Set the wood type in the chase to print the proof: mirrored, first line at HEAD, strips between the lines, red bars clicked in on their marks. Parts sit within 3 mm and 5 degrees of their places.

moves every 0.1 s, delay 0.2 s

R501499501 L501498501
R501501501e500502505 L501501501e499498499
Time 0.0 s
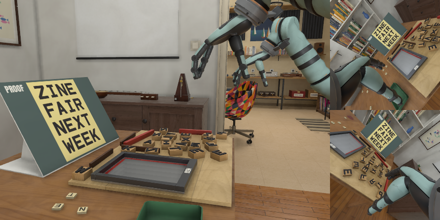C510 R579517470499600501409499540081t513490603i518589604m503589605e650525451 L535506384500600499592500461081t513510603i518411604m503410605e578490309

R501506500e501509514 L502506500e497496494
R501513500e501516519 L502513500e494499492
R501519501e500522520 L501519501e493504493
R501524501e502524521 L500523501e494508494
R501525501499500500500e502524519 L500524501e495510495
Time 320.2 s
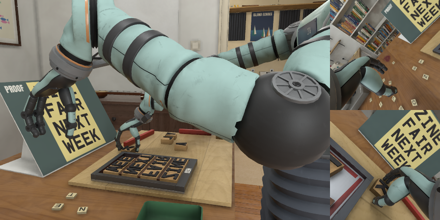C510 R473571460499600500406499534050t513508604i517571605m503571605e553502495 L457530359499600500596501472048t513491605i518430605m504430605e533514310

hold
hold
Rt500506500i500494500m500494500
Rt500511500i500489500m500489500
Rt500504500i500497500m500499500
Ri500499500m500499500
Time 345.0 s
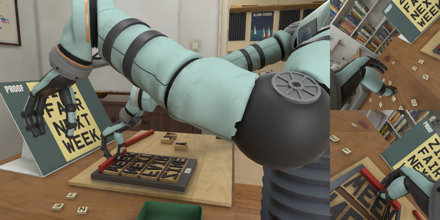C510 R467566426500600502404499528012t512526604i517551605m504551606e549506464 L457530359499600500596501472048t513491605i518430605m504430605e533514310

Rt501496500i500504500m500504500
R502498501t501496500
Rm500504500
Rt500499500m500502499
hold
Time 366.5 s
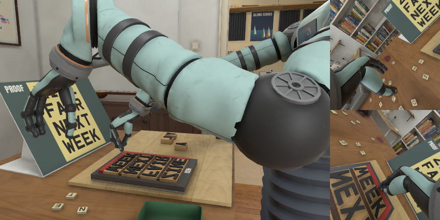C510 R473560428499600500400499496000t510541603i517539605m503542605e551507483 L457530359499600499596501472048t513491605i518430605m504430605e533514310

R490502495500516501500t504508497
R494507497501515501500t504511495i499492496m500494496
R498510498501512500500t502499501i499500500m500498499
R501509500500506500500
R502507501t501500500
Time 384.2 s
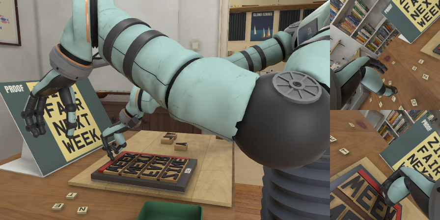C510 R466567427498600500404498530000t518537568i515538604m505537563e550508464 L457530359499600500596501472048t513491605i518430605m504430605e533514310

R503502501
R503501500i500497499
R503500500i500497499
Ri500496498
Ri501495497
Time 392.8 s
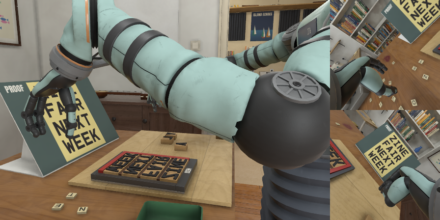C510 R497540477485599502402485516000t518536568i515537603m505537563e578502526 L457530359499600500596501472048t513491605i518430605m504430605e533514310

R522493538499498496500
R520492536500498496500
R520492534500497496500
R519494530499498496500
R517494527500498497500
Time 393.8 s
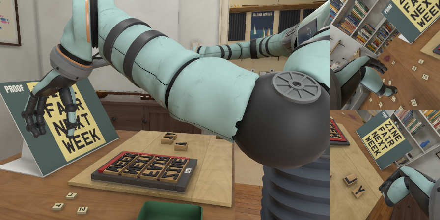C510 R517535512497600500400497507000t518536568i515537603m505537563e608482541 L457530359499600499596501472048t513491605i518430605m504430605e533514310

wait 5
R501499499
hold
R501499499
hold
hold
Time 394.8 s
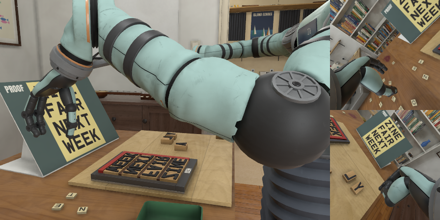C510 R518534514498600500400498507000t518536568i515537603m505537563e611481542 L457530359499600499596501472048t513491605i518430605m504430605e533514310

Ri499505502
Rt500501506i498512504m500500504
Rt499495523i498526505m499504519
Rt496475535i501539502m499523537
Rt495455529i502537499m499543537
Ri503529496m500544524
Rt499473503i502517496m499534508
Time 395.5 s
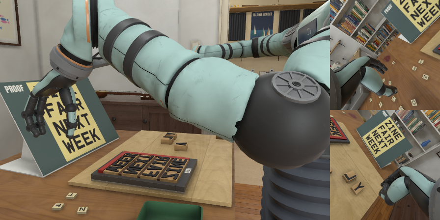C510 R518534514498600500400498507004t517533588i514559608m504540581e611481542 L457530359499600499596501472048t513491605i518430605m504430605e533514310

Rt500489499i502511497m499518501
Rt500495499
hold
hold
hold
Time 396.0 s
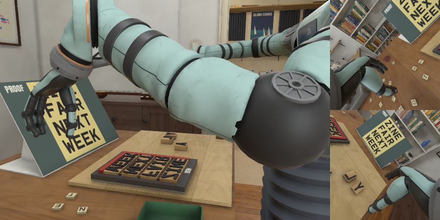C510 R518534514498600500400498507081t513491604i517587605m503588606e611481542 L457530359499600499596501472048t513491605i518430605m504430605e533514310

hold
hold
hold
hold
hold
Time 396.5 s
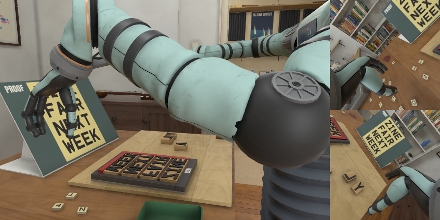C510 R518534514498600500400498507081t513490603i518589604m503589606e611481542 L457530359499600499596501472048t513491605i518430605m504430605e533514310

hold
hold
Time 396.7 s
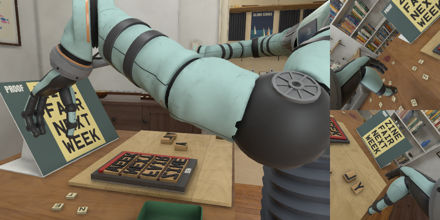C510 R518534514498600500400498507081t513490603i518589604m503589606e611481542 L457530359499600499596501472048t513491605i518430605m504430605e533514310

hold
hold
hold
hold
hold
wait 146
done
